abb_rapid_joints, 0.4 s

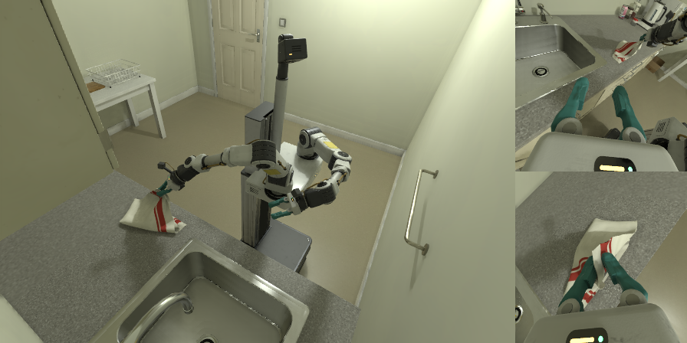R joints 78 35 -73 114 106 33 92, -320 -535 1040, -53 -60 -60, -75 66 1, 3. L joints -33 84 103 58 143 -59 -56, 156 -417 1112, -72 -60 -35, -65 76 4, 36. Torso joints 620. Camera 415 -995 1837, -38 66 -65, 85 52 3
T_ROB_R: MoveAbsJ [78.3,35.3,-73.3,114.2,105.9,32.7,91.9], vmax, fine, tool0;
T_ROB_R: g_MoveTo 2.9;
T_ROB_L: MoveAbsJ [-32.6,84.4,103.2,58.4,143.3,-58.9,-56.1], vmax, fine, tool0;
T_ROB_L: g_MoveTo 35.7;
Set_torso [620.5];

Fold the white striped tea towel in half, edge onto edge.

T_ROB_R: MoveAbsJ [77.0,34.8,-73.9,115.2,106.3,31.9,91.7], vmax, fine, tool0;
T_ROB_R: g_MoveTo 3.6;
T_ROB_L: MoveAbsJ [-32.6,84.3,103.2,58.5,143.3,-58.9,-56.1], vmax, fine, tool0;
